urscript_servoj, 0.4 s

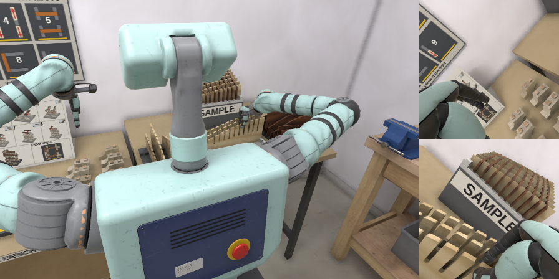R joints 57 94 -58 100 81 -41 52, 560 -430 115, 16 7 -98, 99 -7 15, 1, tips 13 29 105, 14 47 106, 5 38 53. L joints 82 65 -43 109 105 -114 94, 537 202 263, 0 0 -100, -100 0 0, 81, tips 13 10 103, 18 -89 104, 3 -89 105. Torso joints 229. Base. Camera -317 132 658, 77 -36 -52, -40 -92 4
servoj([0.9908, 1.6365, -1.0113, 1.7517, 1.4147, -0.7154, 0.9133]) # right
rq_move(253) # right
set_thumb([0.013, 0.029, 0.105]) # right
set_index([0.014, 0.047, 0.106]) # right
set_middle([0.005, 0.038, 0.053]) # right
servoj([1.4291, 1.1417, -0.7454, 1.9103, 1.8319, -1.9817, 1.6456]) # left
rq_move(0) # left
set_thumb([0.013, 0.010, 0.103]) # left
set_index([0.018, -0.089, 0.104]) # left
set_middle([0.003, -0.089, 0.105]) # left
set_torso([0.229])
set_base([0.000, 0.000, 0.0000])

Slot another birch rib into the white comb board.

rq_move(235) # right
set_thumb([0.012, 0.026, 0.105]) # right
set_index([0.013, 0.052, 0.105]) # right
set_middle([0.005, 0.037, 0.058]) # right
